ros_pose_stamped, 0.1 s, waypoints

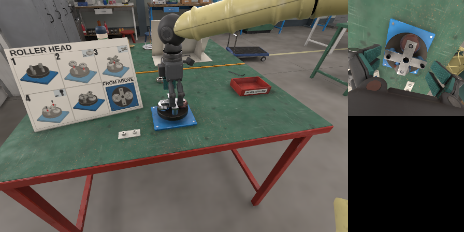R 663 -83 921, 0 0 -100, -100 -7 0, 112. Camera 135 -13 1263, 76 -11 -64, -14 -99 0
pose: {position: {x: 0.6633, y: -0.0829, z: 0.9210}, orientation: {x: -0.733, y: 0.681, z: 0.000, w: 0.001}}
gripper: {position: 0.1116}

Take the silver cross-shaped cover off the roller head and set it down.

pose: {position: {x: 0.6630, y: -0.0826, z: 0.9010}, orientation: {x: -0.734, y: 0.679, z: 0.000, w: 0.001}}
